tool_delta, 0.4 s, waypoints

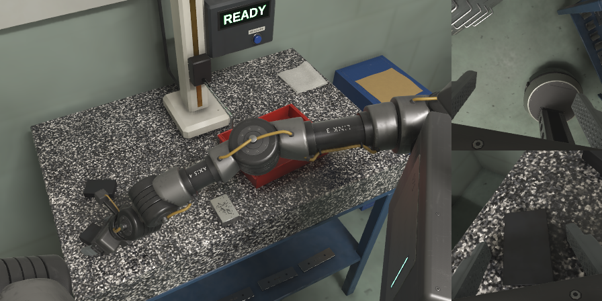R -329 917 596, -65 71 28, 40 0 92, 87. L -249 673 171, 0 100 0, 32 0 95, 110. Camera 940, -1 72 69, 100 1 0

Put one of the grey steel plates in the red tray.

R500500506500500500500 L500500500
